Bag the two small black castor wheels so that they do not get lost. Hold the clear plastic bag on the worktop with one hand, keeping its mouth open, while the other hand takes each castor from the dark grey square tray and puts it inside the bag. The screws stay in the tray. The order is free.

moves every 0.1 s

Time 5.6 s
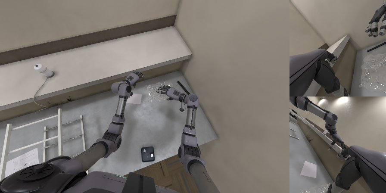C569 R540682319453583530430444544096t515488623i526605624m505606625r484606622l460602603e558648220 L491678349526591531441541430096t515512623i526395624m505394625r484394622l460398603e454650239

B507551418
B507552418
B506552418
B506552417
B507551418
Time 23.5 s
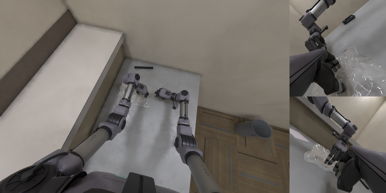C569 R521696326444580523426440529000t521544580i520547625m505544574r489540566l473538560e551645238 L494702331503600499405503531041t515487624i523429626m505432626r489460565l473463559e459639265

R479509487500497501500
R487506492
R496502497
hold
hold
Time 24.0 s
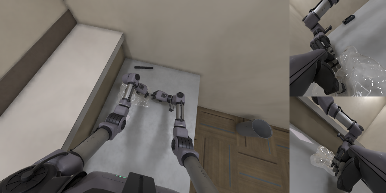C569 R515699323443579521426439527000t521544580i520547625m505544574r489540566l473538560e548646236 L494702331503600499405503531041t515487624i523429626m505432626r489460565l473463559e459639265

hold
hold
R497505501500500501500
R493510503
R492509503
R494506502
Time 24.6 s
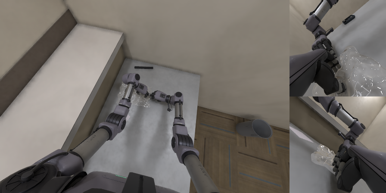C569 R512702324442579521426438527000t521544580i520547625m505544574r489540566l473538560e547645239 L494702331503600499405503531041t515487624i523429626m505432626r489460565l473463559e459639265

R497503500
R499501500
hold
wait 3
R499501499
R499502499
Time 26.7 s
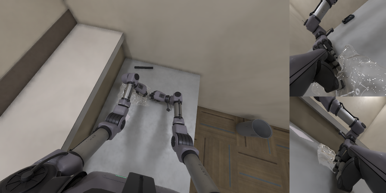C569 R511703324442579521426438527000t521544580i520547625m505544574r489540566l473538560e547644240 L492702332502600500405502531024t515478625i522438626m505441626r489460566l473463560e458639265

R500502499i500499500 L496502500t500494500i499507500m500506500
L496502500t500493500i499507500m500506500
L496502500t500493500i499507500m500506500
Ri500498499 L496502500t500493499i499508499m500506499
L496503500t500493499i499508498m500506499
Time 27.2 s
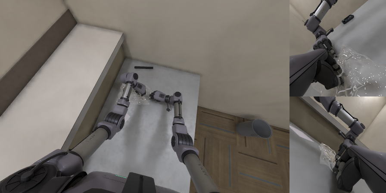C569 R511703324442579521426438527000t521544580i520548625m505544574r489540566l473538560e547644240 L490702332502600500405502531006t515470625i521447626m505450626r489460566l473463560e457639266

Ri500497499 L496502500t500493499
R500502499i500499500 L497502500t500495500m500502500
L497502500t500495500
Ri500497499 L496502501t500498500i500501500
L495502501t501492498i500504499m500505498r500500499l500500499
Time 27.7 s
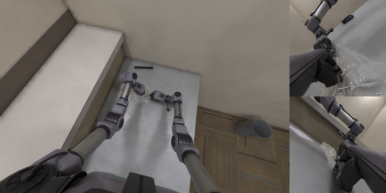C569 R511703324442579521426438527000t521544580i520548625m505544574r489540566l473538560e547644240 L488702333502600500405502531000t515465625i521451625m505452626r489460566l473463560e456639267

L495503501t502486495i499508497m500508496r500500497l500500497
L496502500t502481494i499510496m500509495
Ri500497499 L496502500r500500497l500500497
L496502500t502482494i499510496r500500497l500500498
Ll500500498
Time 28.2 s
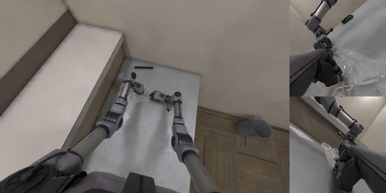C569 R511703324442579521426438527000t521544580i520548625m505544574r489540566l473538560e547644240 L487702334502600500405502531000t515464625i521451625m505453626r489459562l473463556e455639267

Lr500500497l500500498
R500503499i500497499 Ll500499498
L498503499r500499497l500499498
R500502499 Ll500499498
Lr500499498l500499498
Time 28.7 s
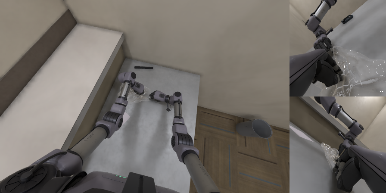C569 R511703324442579521426438527000t521544580i520547625m505544574r489540566l473538560e547644240 L486702334502600500405502531000t515464625i521451625m505453626r488459557l473461552e454639267

Lr500499498
Lr500499499l500499499
Ri500496499 Ll500499499
L499499498499499499500r500499500
L501494498498498497500
L503488498498498495500t502482493
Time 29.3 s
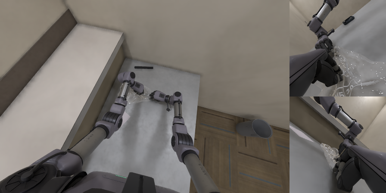C569 R511703324442578521426438527000t521544580i520547624m505544574r489540566l473538560e547644240 L487700333505600498405505529000t515464625i521451625m505453626r488457556l472460551e454639267

Ri500496498 L504486498498498495500
L504485498498497493500
Ri500495498 L504484498498497491500
R500503499i500497499 L504483497497497490500
Ri500497499 L505484497497497489500
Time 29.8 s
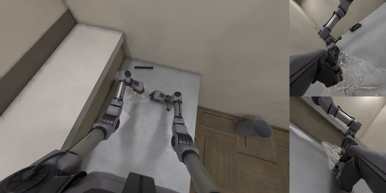C569 R511703324442578521426438527000t521544580i520546624m505544574r489540566l473538560e547644240 L490691332520598495405521524000t515465624i521451625m505454625r488457556l472460551e450642265

Ri500496498 L506483498497497489500
R500502499 L505483498497497490500
L503487498498498492500
Ri500497499 L502495498499499496500
hold
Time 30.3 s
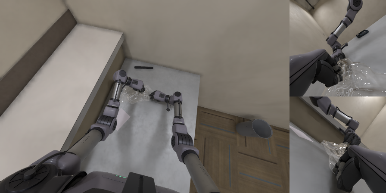C569 R511703325442578521426438527000t521544580i520545624m505544574r489540566l473538560e547644240 L492685331533594493408534519000t515465624i521451625m505454625r488457556l472460551e445643263

hold
Ri500497499
hold
Ri500499499
Ri500501500
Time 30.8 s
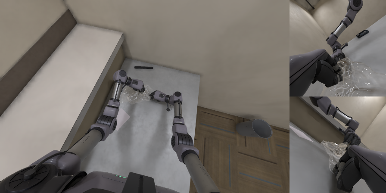C569 R511703324442579521426438527000t521544580i520545624m505544574r489540566l473538560e547644240 L492685331533594493408534519000t515465624i521451625m505454625r488457556l472460551e445643263

Ri500500499
hold
Ri500501500
R500502498
hold
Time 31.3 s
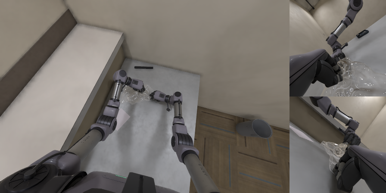C569 R511703324442579521426438527000t521544580i520545624m505544574r489540566l473538560e547644240 L492685331533594493408534519000t515465624i521451625m505454625r488457556l472460551e445643263

hold
hold
Ri500502500
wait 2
Ri500502501
hold
Ri500502501
R499502499i500502501
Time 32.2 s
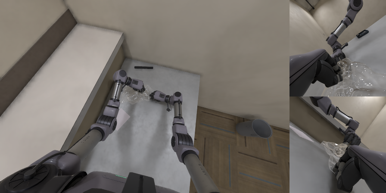C569 R511703324442579521426438527000t521544580i520547625m505544574r489540566l473538560e547644240 L492685331533594493408534519000t515465624i521451625m505454625r488457556l472460551e445643263

R499502500
hold
hold
Ri500499500
R500502499
Ri500498499
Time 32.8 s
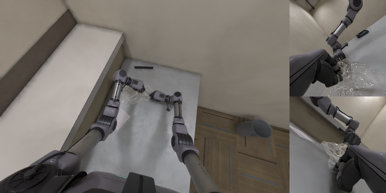C569 R511703324442579521426438527000t521544580i521549625m505544574r489540566l473538560e547644240 L492685331533594493408534519000t515465624i521451625m505454625r488457556l472460551e445643263

hold
hold
R500503499i500499500
hold
R503499498
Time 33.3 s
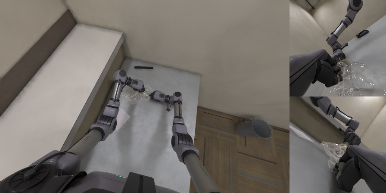C569 R511703324442579521426438527000t521544580i520548625m505544574r489540566l473538560e547644240 L492685331533594493408534519000t515465624i521451625m505454625r488457556l472460551e445643263

R506493497
R515487497500500499500
R526484498499500498500
R533485500498501497500
R535487501499501497500i500501500
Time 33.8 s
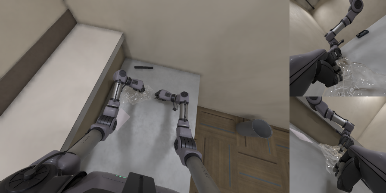C569 R524696323445581521424442529000t521544580i520546624m505544574r489540566l473538560e552646236 L492685331533594493408534519000t515465624i521451625m505454625r488457556l472460551e445643264

R536489502499501497500
R536489502499502498500
R526492502
R512497501500500499500i500502501
L499500500
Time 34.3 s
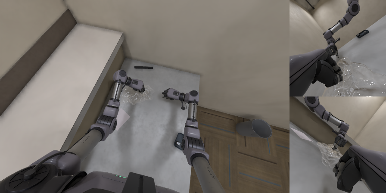C569 R537692324448583521423444531000t521544580i520546624m505544574r489540566l473538560e561645235 L492685331533594493408534519000t515465624i521451625m505454625r488457556l472460551e445643264

hold
hold
hold
hold
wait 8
Rt500501504i500505502m500500502
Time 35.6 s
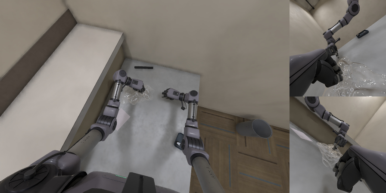C569 R537692324448583521423444531000t521544580i520547625m505544574r489540566l473538560e561645235 L492685331533594493408534519000t515465624i521451625m505454625r488457556l472460551e445643264

Rt499496523i502522505m500502516
Rt496476540i503538504m500515536
Rt495452537i504545500m500547545
Rt496450519i504538496m500558532
Rt499470503i502524495m500540513
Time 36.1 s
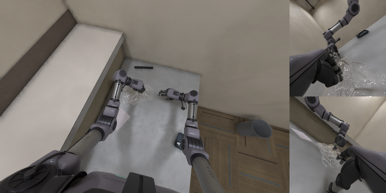C569 R537692324448583521423444531085t515496625i525599626m505594626r489540566l473538560e561645235 L492685331533594493408534519000t515465624i521451625m505454625r488457556l472460551e445643264

Rt499486498m500521501
hold
hold
hold
hold
R508496485495506500500t500506502i500498501m500498500
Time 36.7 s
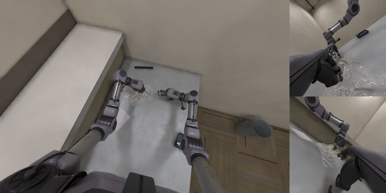C569 R537692324448583521423444530096t515488623i526606624m505606626r489540566l473538560e561645235 L492685331533594493408534519000t515465624i521451625m505454625r488457556l472460551e445643264

R516492469490513500500t500510501i499494501m500494499
R519492461488515500500t500512501i499491501m500491500
R519491461487515501500t500511500i499491500m500490500
R518490464488515501500t500510500i499491500m500490500
R518490464488515500500t500510500i499490500m500490500
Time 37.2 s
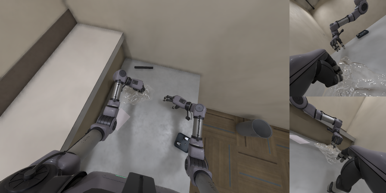C569 R547687306453587516435454560074t515504625i525593625m505593625r489540566l473538560e565653208 L492685331533594492408534519000t515465624i521451625m505454625r488457556l472460551e445643264

R519491463488515500500t500511500i499490500m500489500
R519491463488515501500t500511500i499490500m500489500
R517494464489514502500t500510500i499490500m500489500
R514496464490515502500t500508500i499489500m500489500
R511501465493516503500t500501500i500498500m500498500
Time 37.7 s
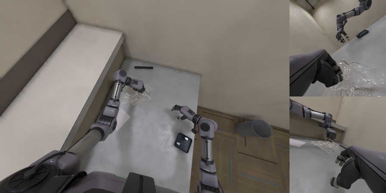C569 R556683285455589510457469585041t515520625i523576626m505576625r489540566l473538560e575650181 L492685331533594492408534519000t515465624i521451625m505454625r488457556l472460551e445643264

R509505464495517505500t501515497i499492499m500492498r500500498l500500498
R508507463495517505500t500501500i500497500m500498500r500500501l500499500
R508507463495517505500t500505499i500496499m500497499r500500501l500499500
R508506464495517505500t500495501i500499500m500500501r500500501l500500501
R507506464495517505500
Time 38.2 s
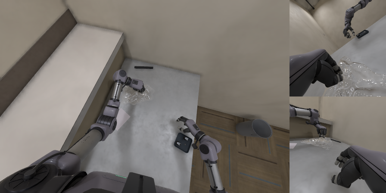C569 R561686267452586516486475596030t515526624i523571625m505571624r489540566l473537559e582637155 L492685331533594492408534519000t515465624i521451625m505454625r488457556l472460551e445643264

R507507463495518505500i500500501
R507507464495517504500
R507507463495517504500
R507506466496516504500
R504504480497510503500
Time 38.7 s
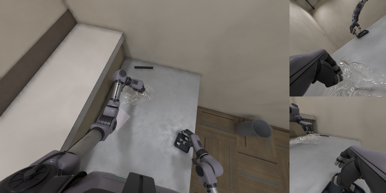C569 R565689246451583525523485596033t515523624i523571626m505571625r489540566l473537560e579622135 L492685331533594492408534519000t515465624i521451625m505454625r488457556l472460551e445643264

R501502494
hold
hold
hold
hold
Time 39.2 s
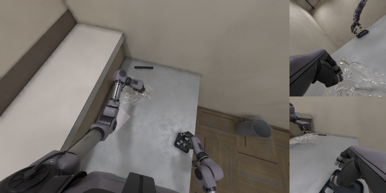C569 R565690244450583525526487596033t515523624i523571626m505571625r489540566l473537560e578621134 L492685331533594493408534519000t515465624i521451625m505454625r488457556l472460551e445643264

hold
hold
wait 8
R496504488
R492509478501500500500
R492512479
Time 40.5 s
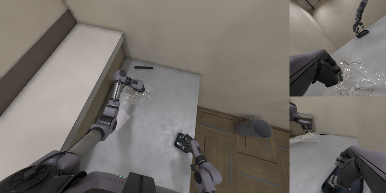C569 R563692238451583526526486596033t515523624i523571626m505571625r489540566l473537560e576619131 L492685331533594492408534519000t515465624i521451625m505454625r488457556l472460551e445643263

R494514486
R497514494
R499513498
R500511499
R500508500
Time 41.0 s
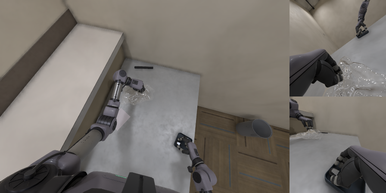C569 R562699235451583526526486595033t515523624i523571626m505571625r489540566l473537560e573620131 L492685331533594493408534519000t515465624i521451625m505454625r488457556l472460551e445643263

R500505500
hold
Rt499499500
hold
hold
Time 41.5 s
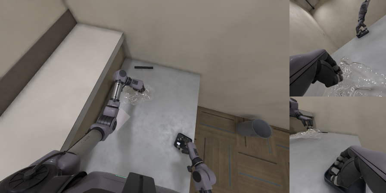C569 R562700235450583526526486595033t515523624i523571626m505571625r489540566l473537560e572621131 L492685331533594493408534519000t515465624i521451625m505454625r488457556l472460551e445643263

hold
Rt499500500i500498500
Rt500504500i499494500m500496500
Rt500505500i499493500m500495500
Rt501505500i499493499m500495500
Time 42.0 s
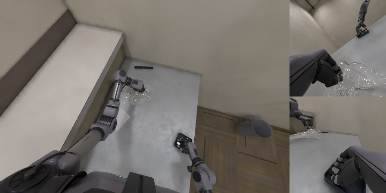C569 R562700235450583526526486595026t515526625i522566626m505567625r489540566l473537560e572621131 L492685331533594493408534519000t515465624i521451625m505454625r488457556l472460551e445643264

Rt501500500i500498499m500495500
Rm500495500
Rm500495500
Rt500501500m500495500
Rm500495500
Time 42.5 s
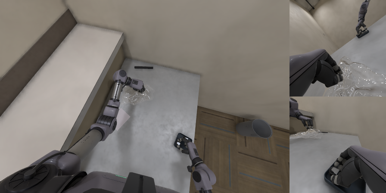C569 R562700235450583526526486595023t515524625i522565625m505559625r489540566l473537560e572621131 L492685331533594493408534519000t515465624i521451625m505454625r488457556l472460551e445643263

Ri500499500m500495500
Rm500495500
Rt500504499m500499499
Rt501511498i500496499m500497498r500500499l500500499
Rt501517496i499494498m500494496r500500497l500500497
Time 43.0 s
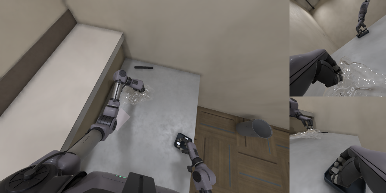C569 R562700235450583526526486595020t515526624i522565625m505557626r489540566l473537559e572621131 L492685331533594493408534519000t515465624i521451625m505454625r488457556l472460551e445643264

Rt501519495i499491498m500491496
Rt501517495i499491497r500500497l500500497
Ri499492498m500489495r500500497l500500498
Rt500514496r500500497l500500498
Rr500500497l500500498
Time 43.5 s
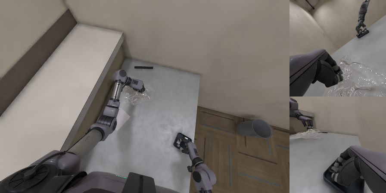C569 R562700235450583526526486595014t516530624i522562625m505557625r489540561l473537555e573621131 L492685331533594493408534519000t515465624i521451625m505454625r488457556l472460551e445643263

hold
Rr500501497l500501498
hold
hold
Rr500501498l500501499
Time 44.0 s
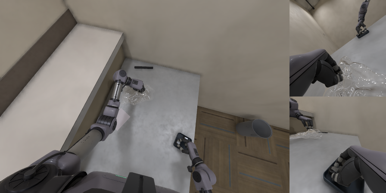C569 R562700235450583526526486595014t516530624i522562625m505556625r488541557l473538553e573621131 L492685331533594493408534519000t515465624i521451625m505454625r488457556l472460551e445643263

hold
hold
Rr500501500l500501499
hold
hold
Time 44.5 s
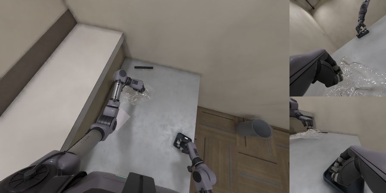C569 R562700235450583526526486595014t516530624i522562625m505556625r488543556l472540551e573621131 L492685331533594493408534519000t515465624i521451625m505454625r488457556l472460551e445643263

hold
hold
hold
hold
hold
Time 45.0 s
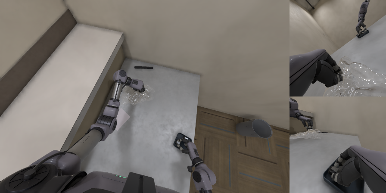C569 R562700235450583526526486595014t516530624i522562625m505556625r488543556l472540551e573621131 L492685331533594493408534519000t515465624i521451625m505454625r488457556l472460551e445643263

hold
hold
Rt499514496i500493498
hold
hold
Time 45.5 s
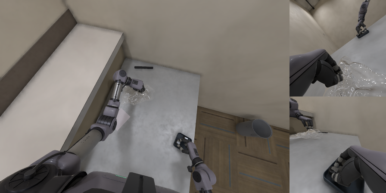C569 R562700235450583526526486595014t515530624i522562625m505557625r488543556l472540551e573621131 L492685331533594493408534519000t515465624i521451625m505454625r488457556l472460551e445643263

hold
R501495500
R503489502
R504481506t500511497i500496499
R504477511500499499500t500509498i500498499m500491496
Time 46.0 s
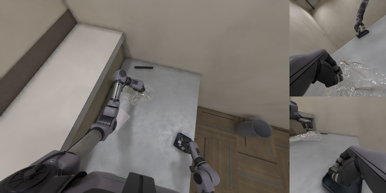C569 R563695237450583526526486596014t514530624i522561625m505557626r488543556l472540551e575618131 L492685331533594492408534519000t515465624i521451625m505454625r488457556l472460551e445643264

R500483523502493497500
R496490535504486496500
R494493541505483496500
R494494542505482495500t500512497i500497499m500491495
R494494541505483495500t501514496m500490494
